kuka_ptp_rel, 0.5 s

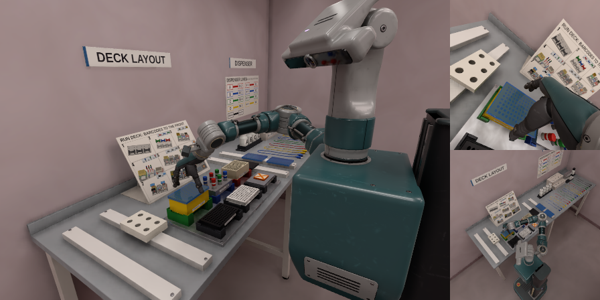R joints 104 50 -99 117 64 -74 72, 542 -114 119, -1 0 -100, 100 0 -1, 96, tips 15 -11 123, 24 103 125, 6 106 126, -10 41 61, -22 41 55. Torso joints 593. Base. Camera 18 442 489, 52 -80 -30, -84 -54 -4

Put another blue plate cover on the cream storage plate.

PTP_REL {A1 1.72, A2 -0.17, A3 1.81, A4 -0.95, A5 2.87, A6 -1.71, A7 -1.84}
SET_ring({ring_x 0.1, ring_y 0.3, ring_z 3.0})
SET_little({little_x -0.7, little_y 0.2, little_z 1.2})
